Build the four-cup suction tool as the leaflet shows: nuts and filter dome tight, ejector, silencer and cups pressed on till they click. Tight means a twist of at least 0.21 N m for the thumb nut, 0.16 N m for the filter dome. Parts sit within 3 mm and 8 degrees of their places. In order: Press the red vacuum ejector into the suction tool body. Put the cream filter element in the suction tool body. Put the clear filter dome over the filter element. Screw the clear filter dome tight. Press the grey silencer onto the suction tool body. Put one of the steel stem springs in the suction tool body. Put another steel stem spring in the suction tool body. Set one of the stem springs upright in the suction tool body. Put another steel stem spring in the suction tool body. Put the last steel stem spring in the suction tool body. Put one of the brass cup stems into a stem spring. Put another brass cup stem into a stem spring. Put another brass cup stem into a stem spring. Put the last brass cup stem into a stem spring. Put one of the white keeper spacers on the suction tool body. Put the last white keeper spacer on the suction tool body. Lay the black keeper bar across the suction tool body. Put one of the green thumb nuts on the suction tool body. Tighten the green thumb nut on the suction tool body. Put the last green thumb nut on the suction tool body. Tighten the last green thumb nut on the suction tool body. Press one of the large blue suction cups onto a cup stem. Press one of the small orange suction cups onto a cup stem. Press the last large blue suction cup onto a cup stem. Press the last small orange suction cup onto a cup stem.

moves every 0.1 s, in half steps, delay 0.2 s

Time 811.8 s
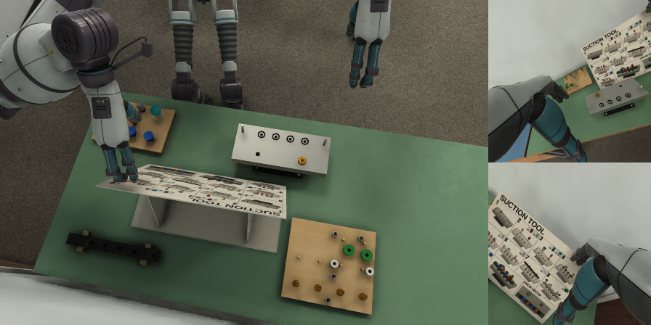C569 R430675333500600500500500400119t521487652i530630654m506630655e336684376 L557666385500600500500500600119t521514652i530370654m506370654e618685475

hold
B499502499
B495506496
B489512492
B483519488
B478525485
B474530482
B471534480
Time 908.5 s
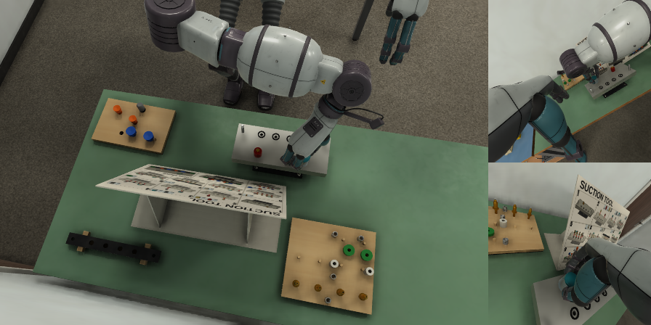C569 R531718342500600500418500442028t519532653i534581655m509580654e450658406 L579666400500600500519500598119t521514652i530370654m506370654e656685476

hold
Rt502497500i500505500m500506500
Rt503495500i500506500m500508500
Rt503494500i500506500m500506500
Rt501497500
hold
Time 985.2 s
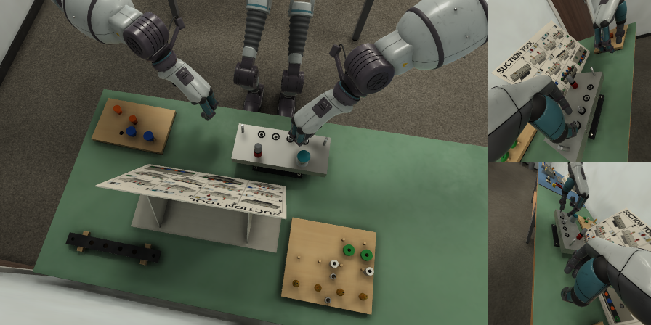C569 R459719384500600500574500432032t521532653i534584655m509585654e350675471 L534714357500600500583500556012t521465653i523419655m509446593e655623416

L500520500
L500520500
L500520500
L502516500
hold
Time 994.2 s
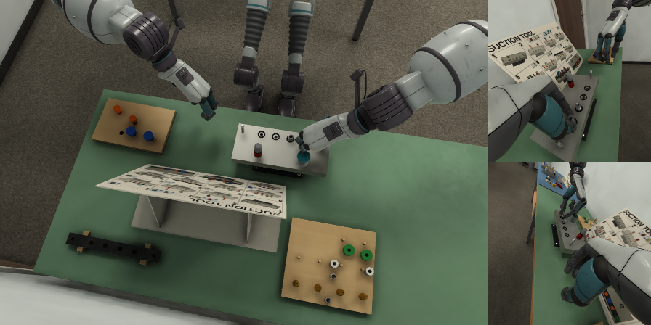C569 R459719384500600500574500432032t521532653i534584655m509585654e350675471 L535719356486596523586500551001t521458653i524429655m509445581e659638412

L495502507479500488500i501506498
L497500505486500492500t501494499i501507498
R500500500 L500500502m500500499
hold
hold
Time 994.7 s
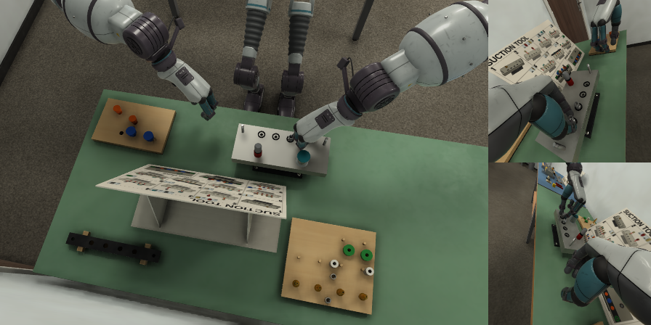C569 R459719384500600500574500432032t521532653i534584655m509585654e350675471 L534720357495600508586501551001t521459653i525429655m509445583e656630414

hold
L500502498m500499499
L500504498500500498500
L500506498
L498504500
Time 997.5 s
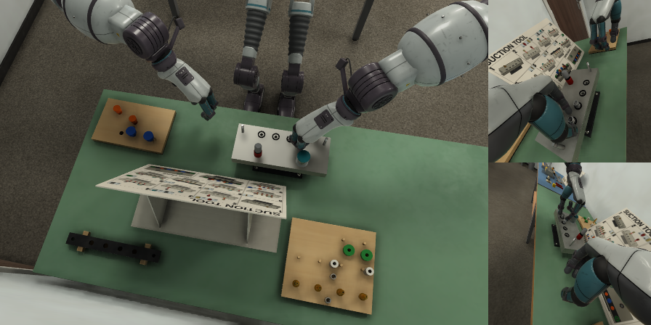C569 R459719384500600500574500432032t521532653i534584655m509585654e350675471 L534721357496600507586500551012t521465654i523419655m509448589e656629413

Lm500499502
hold
L500500502m500499502
L501498504492500501500
L501498506484498501500
L503498507478498500500
L503498507478498500500
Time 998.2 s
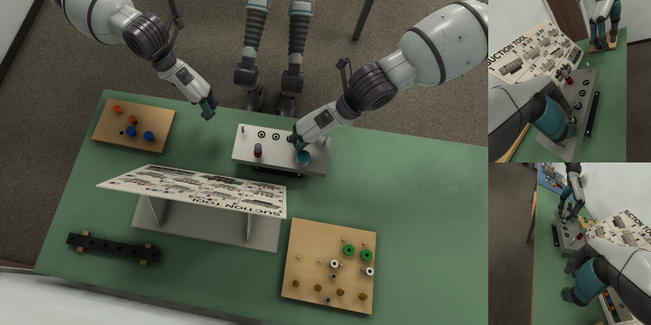C569 R459719384500600500574500432032t521532653i534584655m509585654e350675471 L534721357495600504586502551013t521465654i523419655m509446593e657629415

L503498507478496502500
L501498506478496502500
L503500507480498502500
L503500506480498500500
L501500504486498501500
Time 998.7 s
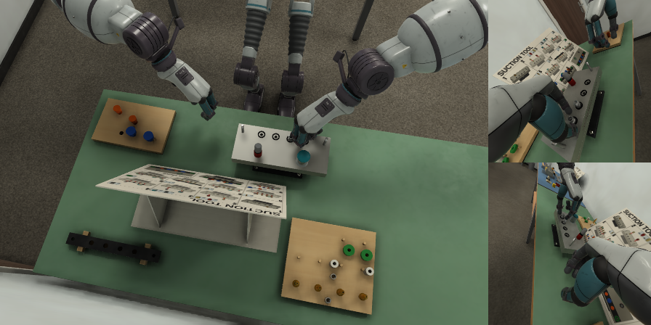C569 R459719384500600500574500432032t521532653i534584655m509585654e350675471 L535720358494599485585513552013t521465654i523419655m509446593e661631419

hold
hold
hold
hold
L502504498
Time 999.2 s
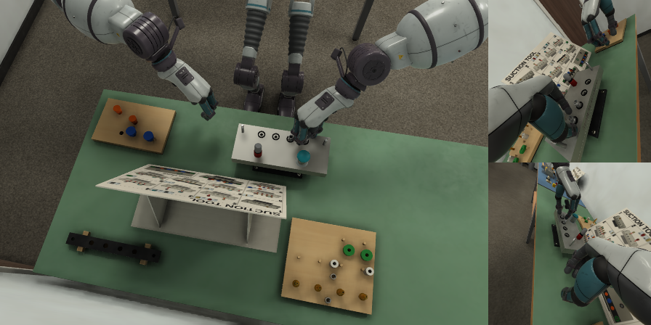C569 R459719384500600500574500432032t521532653i534584655m509585654e350675471 L535720358494597477584517551012t521465654i523419655m509446593e663634420

Lt500500499
hold
L500504498
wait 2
Lt500500501i500504500
Lt500497501i501507500
Li501507500
Lt500495500i501507499
Lt500495500i501507500
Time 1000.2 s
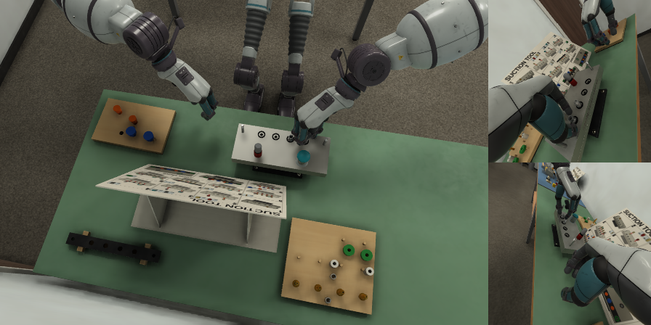C569 R459719384500600500574500432032t521532653i534584655m509585654e350675471 L535720358494597477584517552009t521464653i523423655m509446593e663634419

Lt501495500i501506500
Lt500498500i500501500
Lt501497499i501504498m500500499
Lt501495498i501507497m500501496
hold
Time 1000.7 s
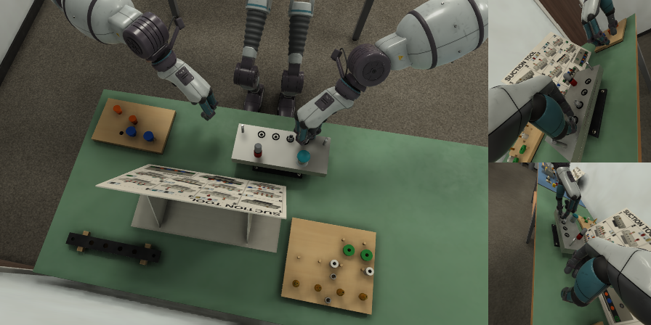C569 R459719384500600500574500432032t521532653i534584655m509585654e350675471 L535720358494597477584517552002t521459654i524428656m509446593e663634419

Lt501494499i501507498m500501496
Lt501494499m500500496
Lm500500496
Lm500500496
Lm500500496
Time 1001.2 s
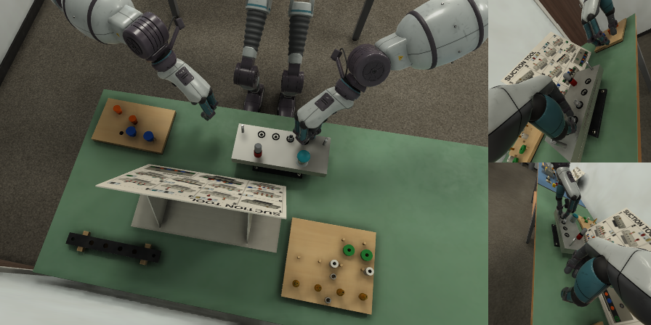C569 R459719384500600500574500432032t521532653i534584655m509585654e350675471 L535720358494597477584517552000t521459653i524429655m509447587e663634419

L500500500502500500500
L500498498506500499500
L499498496514500497500m500499498
L499498494519500494500
L499496492521500494500
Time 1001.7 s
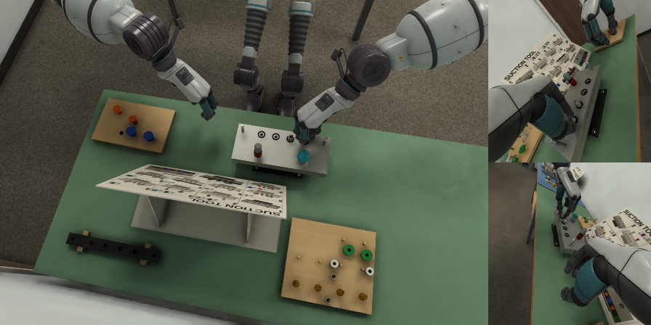C569 R459719384500600500574500432032t521532653i534584655m509585654e350675471 L535720358495598480584515552000t521459653i524429655m509446583e661631419

L499498494521500494500
L499498492519500494500
L499498494515500495500
L500500498510500498500
hold
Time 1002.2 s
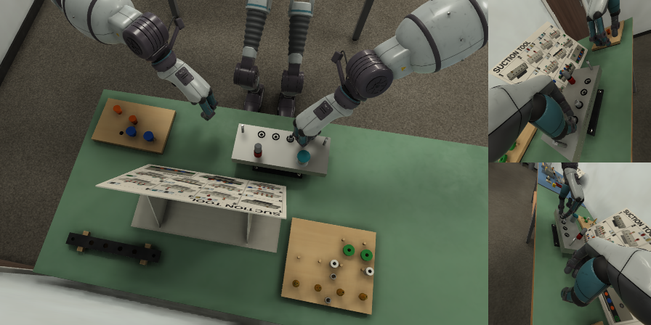C569 R459719384500600500574500432032t521532653i534584655m509585654e350674471 L535720357499600497585502553001t521459653i524429655m509445581e653622415

hold
hold
L498500500497500496500
L496500501496500491500
L494500501494500489500
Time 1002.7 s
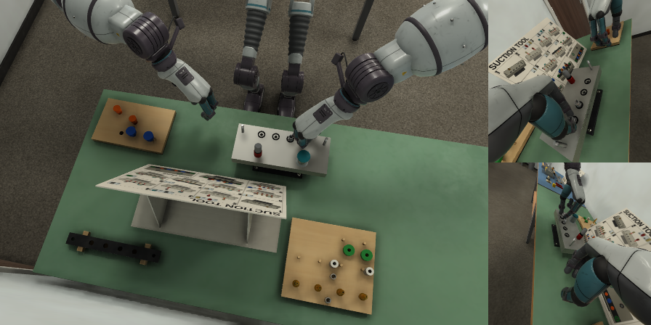C569 R459719384500600500574500432032t521532653i534584655m509585654e350675471 L535720357500600500585500553001t521459653i524429655m509445581e653622415

L494500501494500489500
L496500501494500489500
L498498500496500491500
L498498500497500494500
hold
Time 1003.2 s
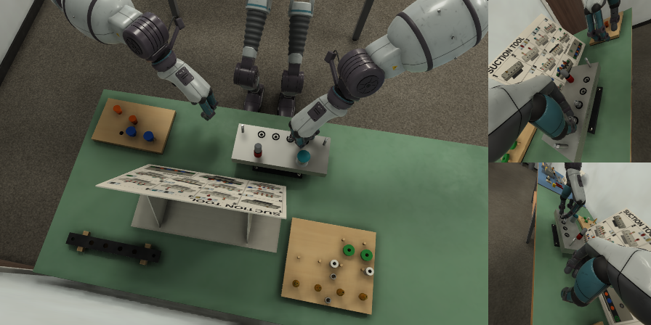C569 R459719384500600500574500432032t521532653i534584655m509585654e350674471 L534720357509599495584495554001t521459653i524429655m509445581e647615413

hold
hold
L502502500
hold
L500504500
hold
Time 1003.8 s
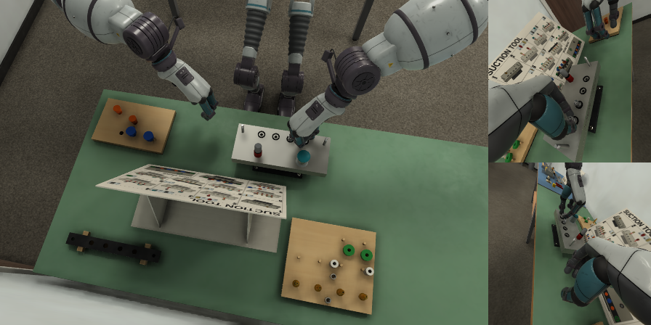C569 R459719384500600500574500432032t521532653i534584655m509585654e350675471 L534720357510599494584494554001t521459653i524429655m509445581e647615413

L500504498
L500504498
hold
L500504500
hold
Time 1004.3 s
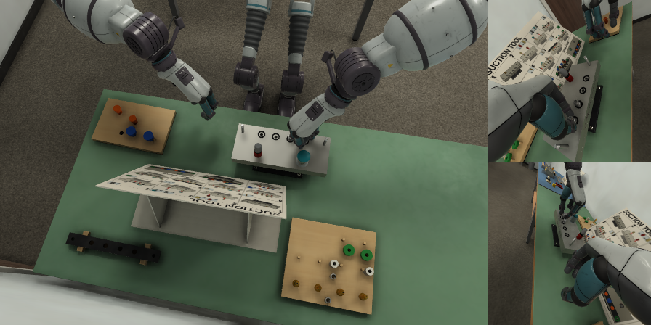C569 R459719384500600500574500432032t521532653i534584655m509585654e350675471 L534720357510599494584494554001t521459653i525430655m509445581e646615412

hold
hold
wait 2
L502500498502500502500
L502500498503500506500
L502502498505500507500
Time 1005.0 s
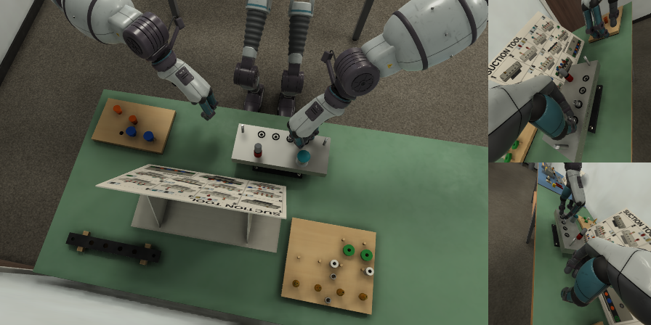C569 R459719384500600500574500432032t521532653i534584655m509585654e350675471 L534720357510599494584494554001t521459653i525430655m509446581e646615412

L502502498506500509500
L504502497506500509500
L504502497506500509500
L504502499506500509500
L502502498504500509500
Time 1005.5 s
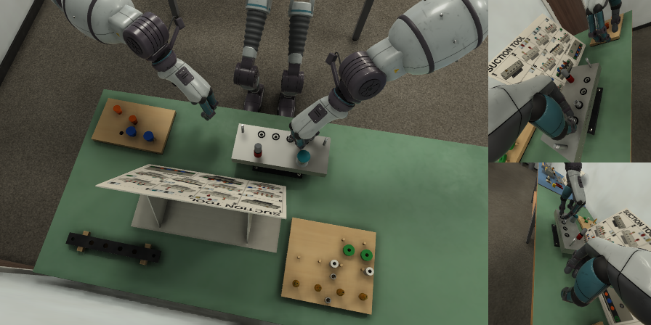C569 R459719384500600500574500432032t521532653i534584655m509585654e350675471 L534720356504600499584497553001t521459653i525430655m509446581e650620413

hold
hold
L500502500
hold
hold
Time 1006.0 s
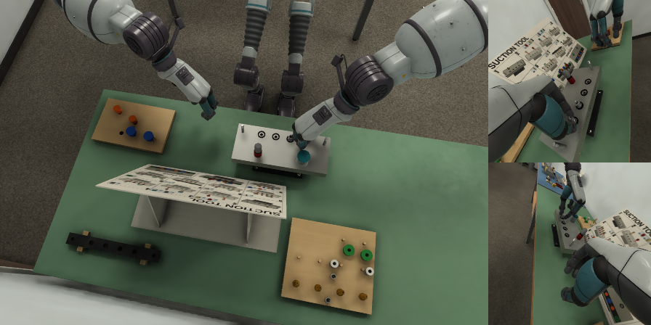C569 R459719384500600500574500432032t521532653i534584655m509585654e350675471 L534720356499600501585500553001t521459653i525430655m509446581e653622414

hold
L500502500
L498502502
hold
hold
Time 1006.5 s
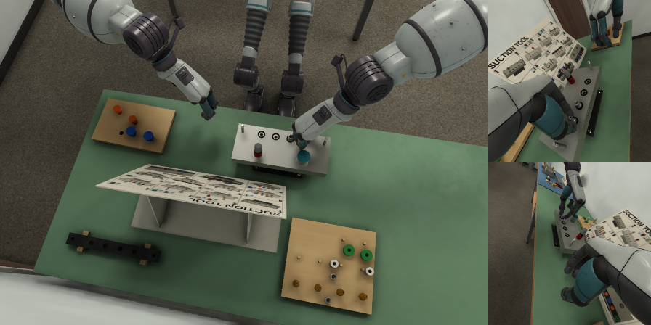C569 R459719384500600500574500432032t521532653i534584655m509585654e350675471 L534720356499600501585500553001t521459653i525430655m509446581e653622414

L500502500
L500504500
hold
L500504502
hold
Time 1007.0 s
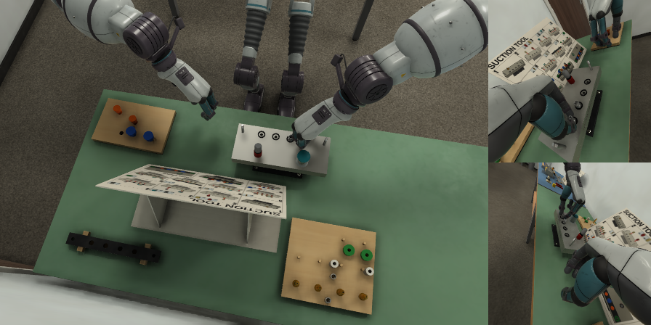C569 R459719384500600500574500432032t521532653i534584655m509585654e350675471 L534720357499600501585500553001t521459653i525430655m509446581e652622414

L500504500
L500502500t502494498m500499499
hold
hold
Lt501497499i500503499
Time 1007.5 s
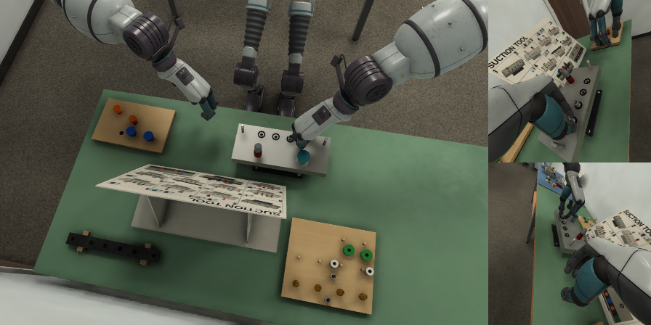C569 R459719384500600500574500432032t521532653i534584655m509585654e350675471 L534721357499600501585500553001t521459653i525430655m509445581e653622414

Lt500500501i500500501m500501501
Lt500501500i500499500
hold
Lt500501499i500499499
Lt500501500i500498500
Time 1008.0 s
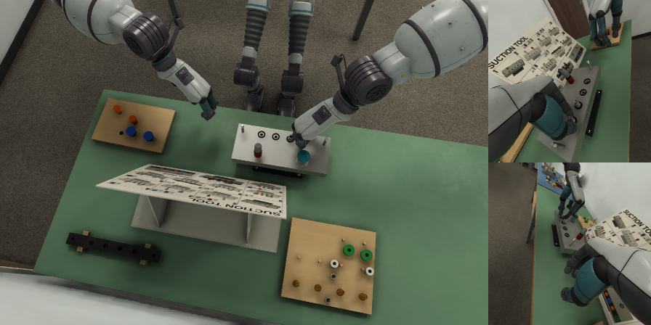C569 R459719384500600500574500432032t521532653i534584655m509585654e350675471 L534721357499600501585500553003t521460653i524429656m509445581e653622414

Lt500505500i499494500
Lt500506500i498489499m500499504
Li498488499m500500505
Lt501501500i499490499
Li500498501m500500503
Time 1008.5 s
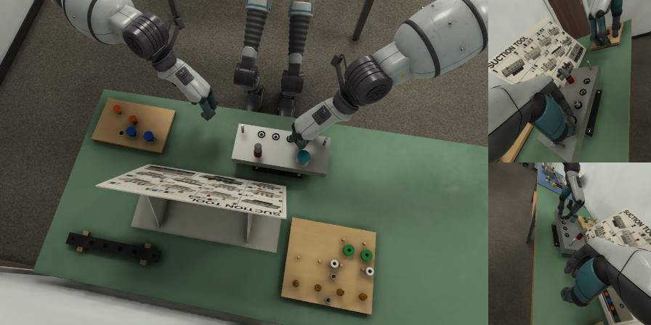C569 R459719384500600500574500432032t521532653i534584655m509585654e350675471 L534721357499600501585500553012t521465653i523422654m509445583e653622414

Li500502501m500500503
Li500504501
Lt500499500m499500503
Li500503500m499500503
hold
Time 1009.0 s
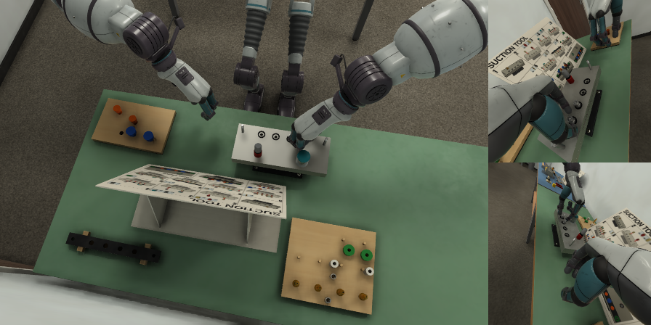C569 R459719384500600500574500432032t521532653i534584655m509585654e350675471 L534721357499600501585501553013t522465653i523418655m509446589e653622414

Lm500500503
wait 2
L500488500
L500472500
L500456500
L500448500i500499500
L501448496
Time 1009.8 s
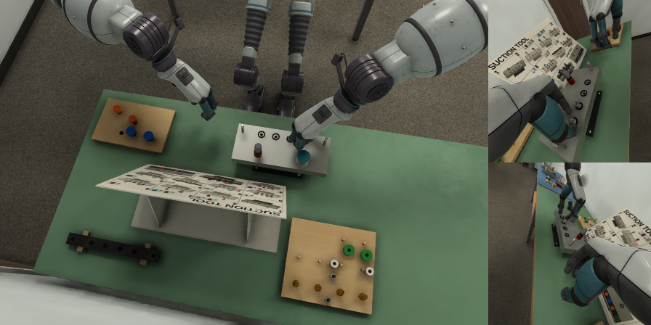C569 R459719384500600500574500432032t521532653i534584655m509585654e350675471 L534717357499600501585500553012t522465653i523420655m508446593e653621416

L502450487502498500500t500499500i500501500
L504460467502492500500i500501500
L506472446500486500500
L508486425500480500500
L510496411500476500500
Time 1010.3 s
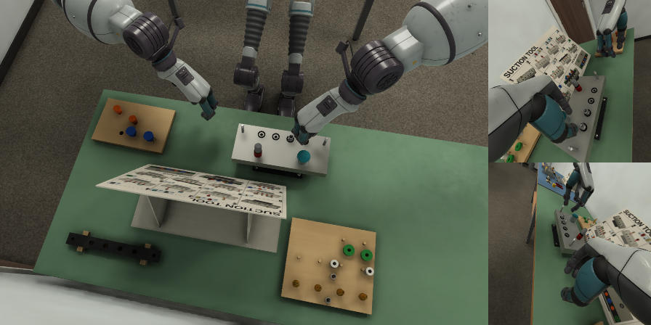C569 R459719384500600500574500432032t521532653i534584655m509585654e350675471 L535706353499600501583500556011t522464653i523420655m508446593e653618418

L510500402500474498500
L511502398498474498500
L512502402498476498500
L513504406498476500500
L511504406498474500500
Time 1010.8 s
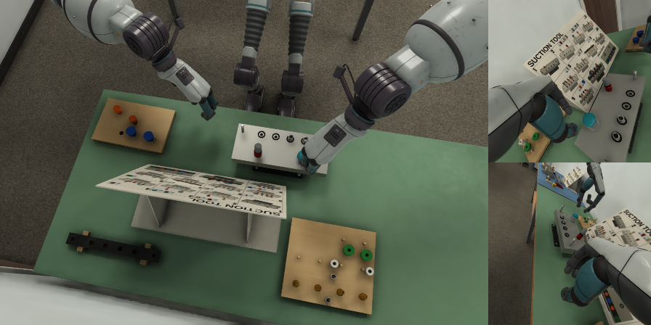C569 R459719384500600500574500432032t521532653i534584655m509585654e350674471 L537705330499600502569499572011t522464653i523420655m508446593e644614410

L512502404498474498500
L511500404498476498500e460506463
L511498404498476498500e468520459
L511500404498474498500e473532456
L511498404496474499500e470530457
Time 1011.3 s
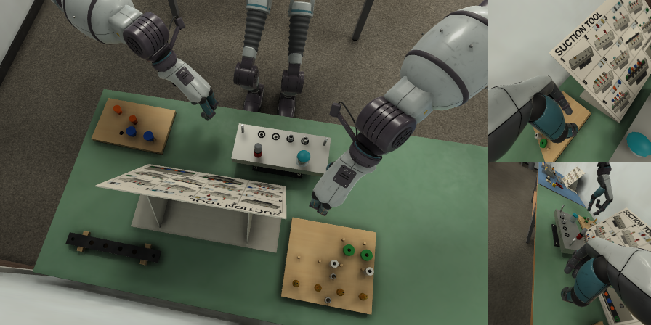C569 R459719384500600500574500432032t521532653i534584655m509585654e350675471 L540705306499600502553499585011t522464653i523420655m508446593e634616401

L509502405496474499500e468536457
L509502405498474498500e465540456
L507502407498476500500e467550453
L509500407498476500500e461542456
L513502408498474498500e457546457
